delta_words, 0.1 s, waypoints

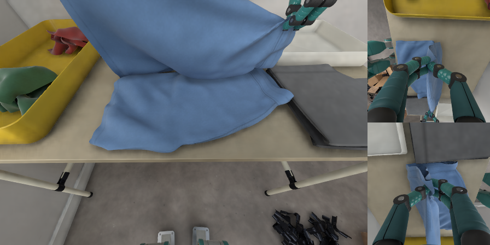R 224 95 327, 0 100 1, 1 1 -100, 0, tips 0 -3 145, 12 8 146, -12 9 146. L -180 -3 291, 0 100 0, -1 0 100, 0, tips 0 6 145, 12 -4 146, -12 -6 144. Base. Head 0 54. Camera 248, 0 81 58, 100 0 0

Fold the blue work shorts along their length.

R down 16 near 19 tipnear 1t500528480i500478488m500476488 L down 25 near 33 tipaway 0t500474483i500522488m500516492 B501500500 E500498
